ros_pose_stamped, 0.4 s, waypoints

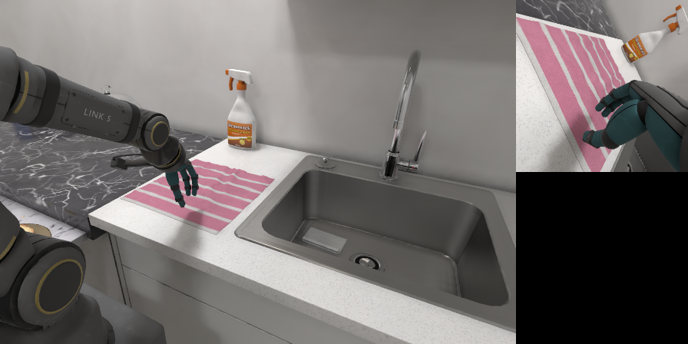R 382 12 968, 4 -13 -99, 96 29 1, 34, tips 13 16 105, 18 62 105, 3 63 105. Camera -71 -386 1313, 81 40 -43, 45 -89 2
pose: {position: {x: 0.3817, y: 0.0125, z: 0.9680}, orientation: {x: 0.594, y: 0.802, z: -0.038, w: 0.056}}
gripper: {position: 0.0343}
thumb: {thumb_x: 0.0126, thumb_y: 0.0157, thumb_z: 0.1046}
index: {index_x: 0.0178, index_y: 0.0623, index_z: 0.1055}
middle: {middle_x: 0.0034, middle_y: 0.0628, middle_z: 0.1050}

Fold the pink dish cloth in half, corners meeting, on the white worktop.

pose: {position: {x: 0.3918, y: 0.1840, z: 0.9642}, orientation: {x: 0.693, y: 0.692, z: -0.121, w: 0.166}}
thumb: {thumb_x: 0.0127, thumb_y: 0.0159, thumb_z: 0.1041}
index: {index_x: 0.0177, index_y: 0.0616, index_z: 0.1054}
middle: {middle_x: 0.0035, middle_y: 0.0623, middle_z: 0.1050}
